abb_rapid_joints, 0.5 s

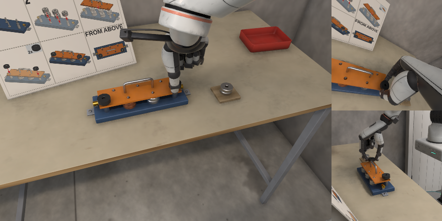R joints -22 15 114 -61 41 75, 624 143 76, -1 -1 -100, 91 -42 -1, 16, tips 21 41 177, 21 92 178, 10 64 88, -15 61 79, -31 59 72. Torso joints 465. Camera 139 359 507, 65 -25 -72, -36 -93 0
MoveAbsJ [-22.4,14.7,114.5,-60.8,40.7,74.6], vmax, fine, tool0;
g_MoveTo 15.7;
Set_thumb [21.5,40.9,176.6];
Set_index [21.2,92.1,178.0];
Set_middle [9.6,63.5,88.5];
Set_ring [-14.7,60.7,79.3];
Set_little [-31.1,59.1,72.5];
Set_torso [464.9];

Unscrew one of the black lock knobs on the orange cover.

MoveAbsJ [-22.4,14.7,114.4,-60.7,40.6,74.4], vmax, fine, tool0;
g_MoveTo 22.4;
Set_thumb [21.4,35.8,176.6];
Set_index [21.1,97.1,177.9];
Set_middle [9.6,62.5,94.5];
Set_ring [-14.8,59.8,81.2];
Set_little [-31.4,58.1,74.7];
